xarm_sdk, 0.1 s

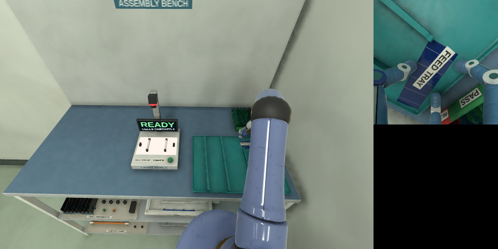R 595 -192 26, 0 0 -100, 99 14 0, 68, tips 0 -42 146, 37 21 146, -36 21 147. Base. Head 0 46. Camera 21 151 738, 70 0 -72, 0 -100 0
arm.set_servo_cartesian([595.2, -192.4, 25.9, -179.9, 0.0, 98.3])
arm.set_gripper_position(407)
arm.move_thumb(0.0, -42.1, 146.4)
arm.move_index(36.6, 21.3, 146.3)
arm.move_middle(-36.1, 20.8, 146.5)
base.move(0.0, 0.0, 0.0)
head.move(0.0, 45.7)

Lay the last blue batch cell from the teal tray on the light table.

arm.set_servo_cartesian([596.3, -193.4, 22.7, -180.0, 0.0, 98.2])
arm.set_gripper_position(408)
arm.move_thumb(0.0, -41.9, 145.7)
arm.move_index(36.3, 21.1, 146.3)
arm.move_middle(-36.4, 21.1, 146.5)
base.move(0.0, 0.2, 0.0)
